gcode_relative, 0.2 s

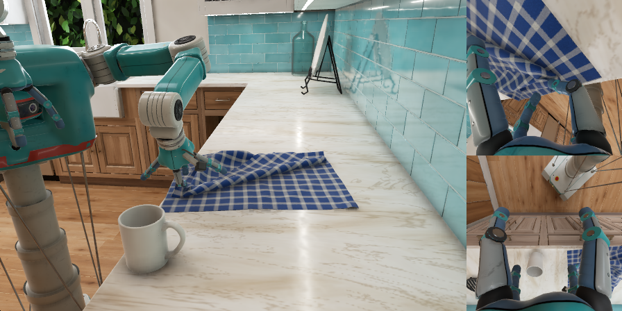R 419 0 232, 0 0 -100, 0 100 0, 126, tips 0 -73 123, 72 0 123, 0 72 123, -72 0 123. L 460 308 62, -33 33 -89, 72 -52 -46, 21, tips 0 17 124, 96 0 109, 0 -17 123, -96 0 108. Camera 1141 -23 401, -77 53 -36, 58 81 -3

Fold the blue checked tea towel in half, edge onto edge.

T2 G91 G1 X-4.6 Y15.1 Z26.8 A-2.3 B-4.5 C4.4 S20.5
